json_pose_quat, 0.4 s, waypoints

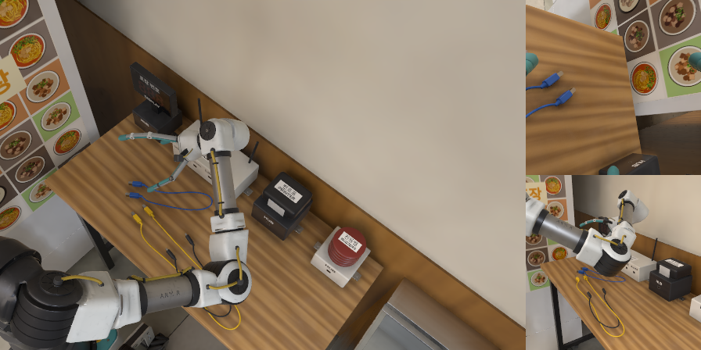R 512 -21 164, -32 74 -59, 68 61 41, 175, tips 0 -95 200, 82 47 200, -82 47 200. Base. Camera -18 -569 1335, 48 18 -86, 49 -86 10
{"arm": {"position": [0.512, -0.021, 0.164], "rotation": [0.300, -0.282, -0.845, -0.340], "gripper": 0.175, "thumb": [0.000, -0.095, 0.200], "index": [0.082, 0.047, 0.200], "middle": [-0.082, 0.047, 0.200]}, "base": [0.000, 0.000, 0.000]}

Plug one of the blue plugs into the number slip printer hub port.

{"arm": {"position": [0.508, -0.015, 0.115], "gripper": 0.141, "thumb": [0.000, -0.075, 0.200], "index": [0.065, 0.038, 0.200], "middle": [-0.065, 0.038, 0.200]}}
